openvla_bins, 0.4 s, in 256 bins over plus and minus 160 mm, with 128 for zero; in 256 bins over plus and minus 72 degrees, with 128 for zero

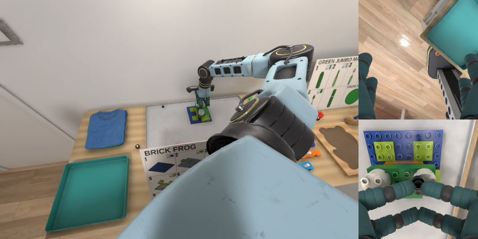R 126 -95 797, 0 58 82, -17 -81 57, 5, tips 19 -11 108, 19 11 108, -19 6 108, -19 -6 108. L -528 221 218, 0 57 82, 67 -61 43, 112, tips 19 66 131, 19 -66 131, -19 -66 131, -19 66 131. Base. Head -48 55. Camera 676, 0 -57 -82

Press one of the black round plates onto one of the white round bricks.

128 128 129 128 128 128 0 128 128 128 128 128 128 128 128 128 128 128 128 128 128 128 128 128 128 255 128 128 128 128 128 128 128 128 128 128 128 128 128 128 128 128 128
